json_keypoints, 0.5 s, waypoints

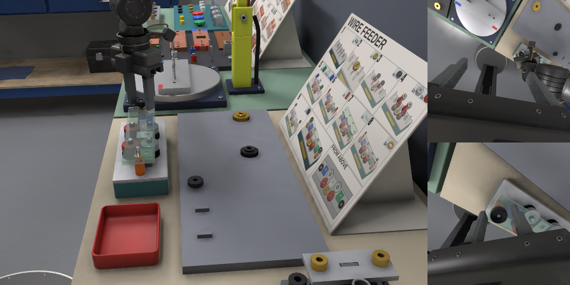R 406 -157 100, 1 0 -100, 48 -88 1, 45. L 457 -10 447, 0 0 -100, 0 -100 0, 110. Camera 196 -1110 504, 33 82 -47, 93 -38 -2
{"right": {"points": [404.4, -156.8, 220.1, 390.2, -128.5, 100.0, 421.2, -185.2, 100.3]}, "left": {"points": [457.2, -9.8, 567.0, 457.2, -74.7, 447.0, 457.1, 55.3, 447.1]}}

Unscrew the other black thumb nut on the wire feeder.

{"right": {"points": [405.0, -156.6, 220.5, 410.5, -125.2, 100.4, 401.6, -189.2, 100.6]}, "left": {"points": [457.2, -9.9, 567.0, 457.2, -74.8, 447.0, 457.1, 55.2, 447.1]}}
